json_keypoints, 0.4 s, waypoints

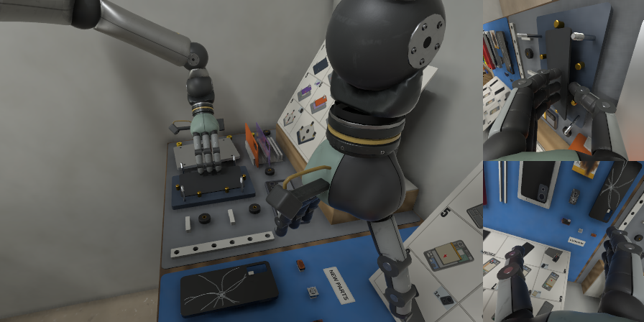R 398 -220 193, 0 0 -100, 0 100 0, 126, tips 0 -75 145, 23 74 147, 0 74 147, -23 74 147. L 469 247 45, -28 -58 -77, 34 69 -64, 11, tips 0 18 146, 23 -12 147, 0 -11 146, -23 -11 146. Base. Camera 188 -349 464, 46 71 -53, 82 -57 -5
{"right": {"points": [398.1, -219.6, 313.3, 397.9, -292.6, 193.3, 397.9, -146.5, 193.3], "thumb": [0.0, -75.3, 145.1], "index": [23.0, 73.7, 146.7], "middle": [0.0, 73.7, 146.7], "ring": [-23.0, 73.7, 146.7]}, "left": {"points": [503.2, 316.1, 136.5, 474.6, 257.4, 34.6, 464.0, 236.0, 54.7], "thumb": [0.0, 17.6, 145.8], "index": [23.0, -12.3, 147.1], "middle": [0.0, -11.3, 146.1], "ring": [-23.0, -10.6, 146.3]}, "base": [0.0, 0.0, 0.000]}

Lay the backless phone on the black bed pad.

{"right": {"index": [23.0, 73.6, 146.8], "middle": [0.0, 73.6, 146.8], "ring": [-23.0, 73.6, 146.8]}, "left": {"points": [509.7, 331.7, 136.3, 481.0, 272.6, 34.8, 470.7, 251.9, 54.2], "thumb": [0.0, 14.3, 144.7], "index": [23.0, -12.9, 147.1], "middle": [0.0, -11.5, 146.0], "ring": [-23.0, -12.6, 146.3]}}
